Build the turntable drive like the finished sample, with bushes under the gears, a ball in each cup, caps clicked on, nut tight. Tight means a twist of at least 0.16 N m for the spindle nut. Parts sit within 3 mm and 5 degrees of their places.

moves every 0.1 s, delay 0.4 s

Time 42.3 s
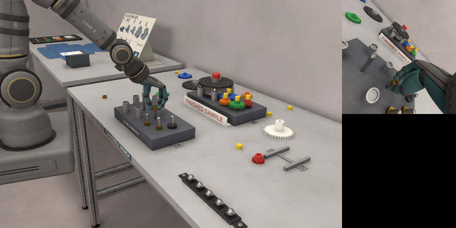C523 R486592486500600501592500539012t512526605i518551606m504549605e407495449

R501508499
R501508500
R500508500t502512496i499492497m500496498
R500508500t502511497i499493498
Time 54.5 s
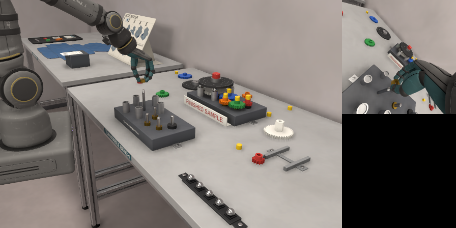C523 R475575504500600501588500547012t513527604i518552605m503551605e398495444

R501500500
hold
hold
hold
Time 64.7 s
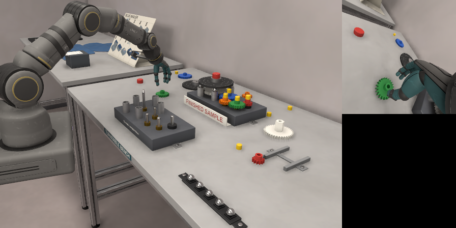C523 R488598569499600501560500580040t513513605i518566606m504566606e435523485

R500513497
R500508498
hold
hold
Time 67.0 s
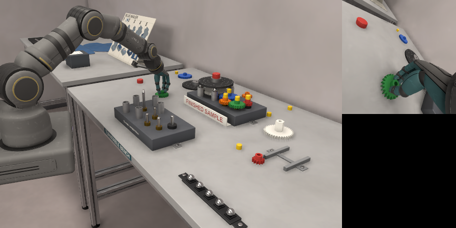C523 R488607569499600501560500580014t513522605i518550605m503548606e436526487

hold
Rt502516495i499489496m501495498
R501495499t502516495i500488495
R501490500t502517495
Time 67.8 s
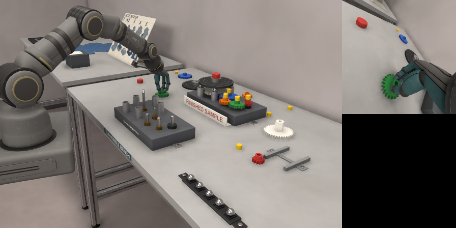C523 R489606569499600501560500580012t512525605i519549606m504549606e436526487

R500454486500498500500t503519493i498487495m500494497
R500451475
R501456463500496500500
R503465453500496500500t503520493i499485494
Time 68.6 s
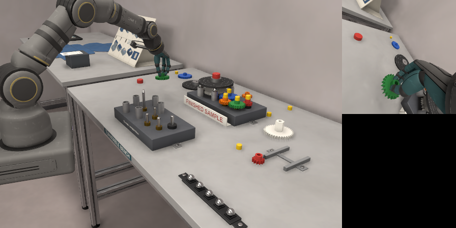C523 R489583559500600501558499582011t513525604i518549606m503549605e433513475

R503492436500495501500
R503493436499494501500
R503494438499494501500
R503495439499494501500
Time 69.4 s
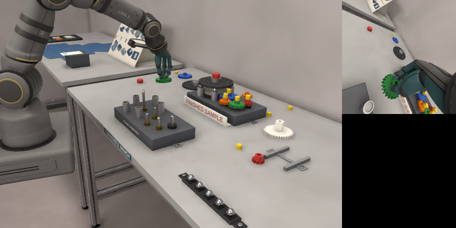C523 R492577521500600501548499588011t514525604i519549606m504549605e425501450

R497499439500495501500
R495499439500495501500
R494502440i498484493m500495498
R494506442500497500500
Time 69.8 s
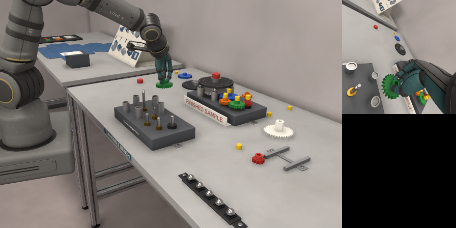C523 R492576501500600501543499590011t514525604i519549606m503549605e419498444

R495511447
R496515453
R496518463
R497518472
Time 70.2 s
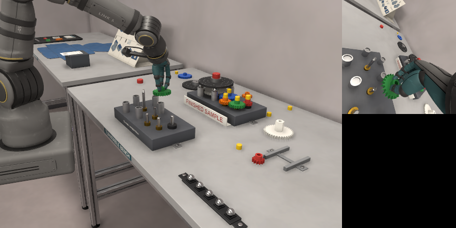C523 R491576482500600501539499592010t513525604i522547605m503549605e414497442

R498515481499500501500
R499510487
Rt505520493i494485493m501494498
R500502496
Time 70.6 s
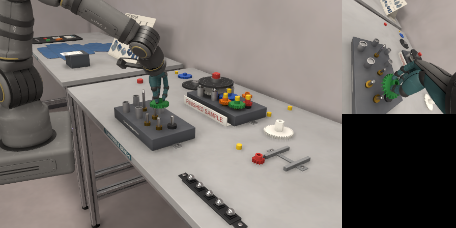C523 R489581469500600501538499593010t512525604i522546605m503549605e414497440

hold
Ri502487495
hold
Rt498515495i502490496m500499499
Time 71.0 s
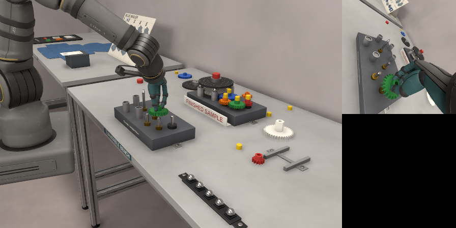C523 R489584466499600501538500593011t514525605i515548605m504549606e415497439

Rt497515496i500489496
Rt496513496m500497498
Rm500495498
hold
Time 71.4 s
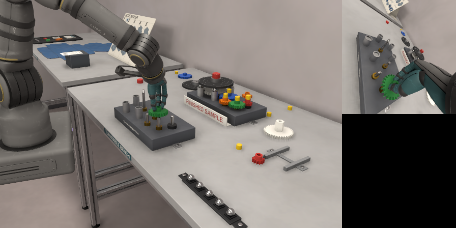C523 R489584466499600501538500593010t517526604i518547605m504549606e415497439

R501501500
R501502501501500499500
R502503501
R502504501501500498500
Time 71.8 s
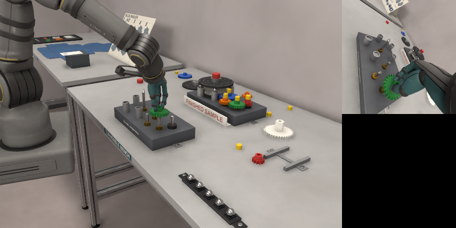C523 R489584466499600500538500593010t514526604i518546605m503551606e415497439

R502504500
R501504500500500498500
R500504500500500498500
R500504501
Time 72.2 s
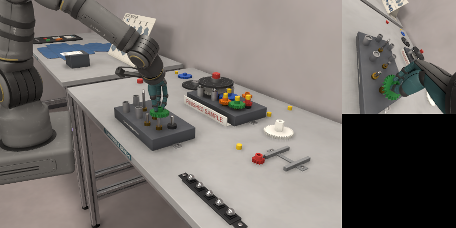C523 R489585466500600501538499593010t513526604i518546605m503551606e415497438

R501503501
R501503500
R501503500
hold
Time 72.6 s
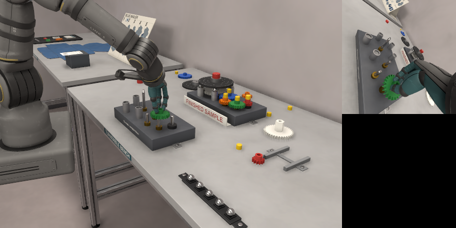C523 R490586466503600501538498593010t513526604i518546605m503551606e416498438

R500503500
R500503500
R499504500t501514496m501493497
R501500500t501516495i499490496m501492497
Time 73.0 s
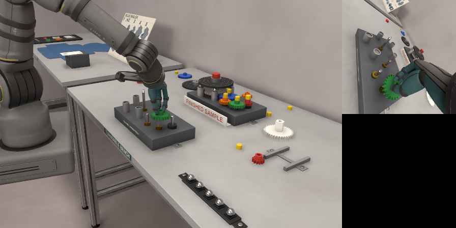C523 R490587466503600501538498593010t513526604i518546605m503551606e416498438

hold
R501500500t501517494i499490495
hold
hold
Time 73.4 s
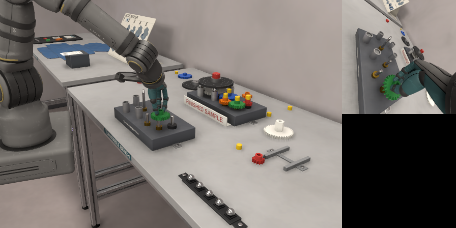C523 R490587466503600501538498593010t513526604i517546605m504551606e416498438

hold
R500500500t501512496i500493497m500494497
R499500500t500511497i500494498
R497499499501500499500
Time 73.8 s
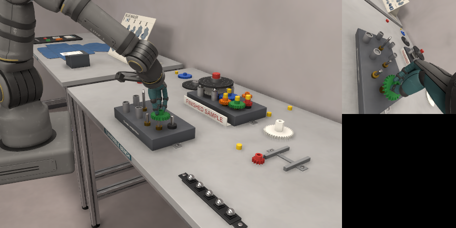C523 R490587466503600501538498593010t513526604i517546604m504551606e416498438

R497499499m500495498
R497499499500500498500t501511497i500494498
R498500499
R499501499500500499500
R500502499t500510497i500495498
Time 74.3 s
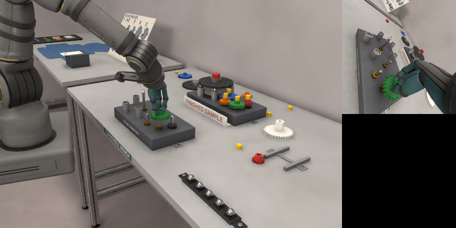C523 R489587466503600502538497593010t513525604i517546605m503550606e415497438

R501502500
R501503500
R500503500
R500503500
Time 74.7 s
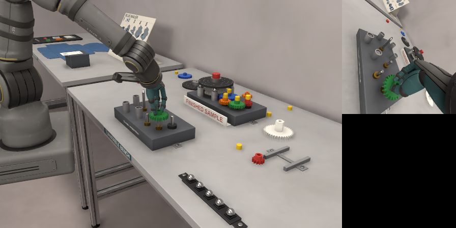C523 R488587466505600502538497593010t513525604i518546605m503551606e414497439

R500503500
R501503500
R501503500
R501504499
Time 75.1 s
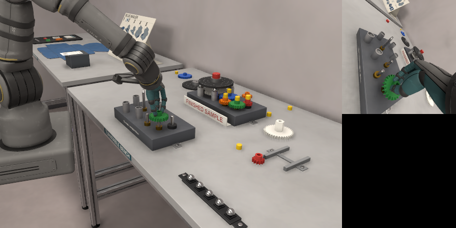C523 R488588466505600502538496593010t513525604i518546605m503551606e415497438

R500504500
R500505500
R501505500
R501506500
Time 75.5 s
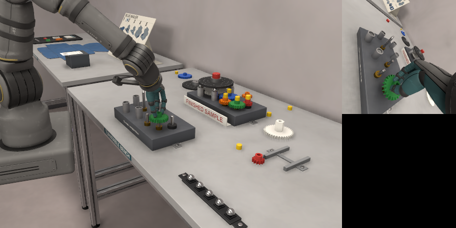C523 R489589466505600502538496593010t513525604i518546605m503551606e416498438

R501506500
R501506500
R501506500
R501506500
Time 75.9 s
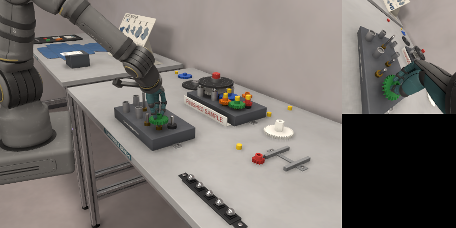C523 R489591466505600502538496593010t513525604i518546605m503551606e417498437

R501506500
R501506500
R501506499
hold
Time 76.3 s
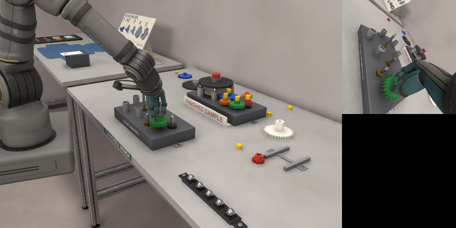C523 R489593466505600502538496593010t513525604i518546605m503551606e418498436

hold
R501500500
Rt500512497i499494498m501494498
hold
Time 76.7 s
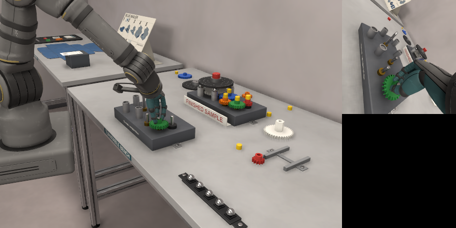C523 R489595466505600502538496593010t513525604i518546605m503550606e419499435

hold
Rm500494497
hold
Rt500511497
Rt500506499i500497499m500497499
Rt500499500i500501500m501500500
Rm501501500
Rt500499500i500502500m500502500
Rt500498500i500502500m500503500
Rt500497500i500504500m500504500
Rt500491500i500514500m500509500
Rt499484499i500519499m500513499
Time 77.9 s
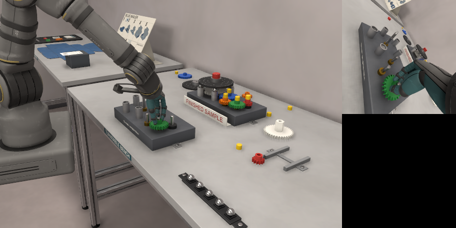C523 R489595466505600502538496593014t513523605i518547605m504552606e419499435

Rt499484499i500514500m500510499
Rt499490499
Rt500501500
Rt500505500
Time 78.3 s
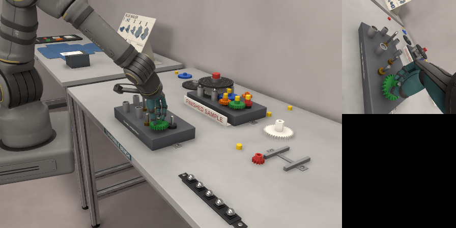C523 R489595466505600502538496593031t513516605i518559605m504560606e419499435

R500497500
R500493500
R500486500
R501478501
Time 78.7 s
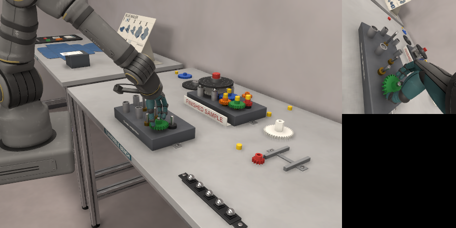C523 R489595466505600502538496593044t512509604i518566605m504566605e419499435

R508471498
R518466493500501500500
R531471487500506500500
R542482482500513501500
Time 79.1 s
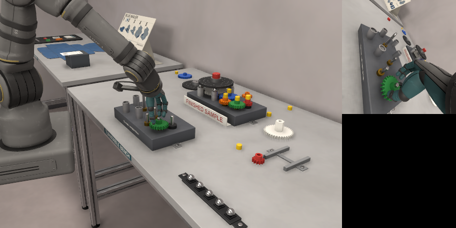C523 R489591466505600502538496593042t513512604i518566605m504566605e417498437

R547493480501518501500
R547499479501522501500
R543501481501523500500
R538501483500523500500
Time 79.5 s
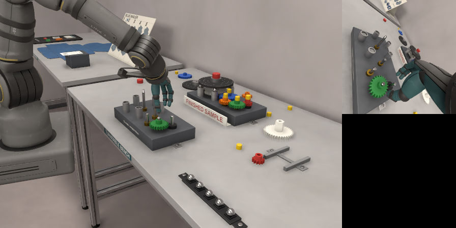C523 R496582463505600502542497591042t513512604i518566605m504566605e417498437

R535501484500523500500
R534501486500523500500
R533500486500523500500
R532500487500523501500
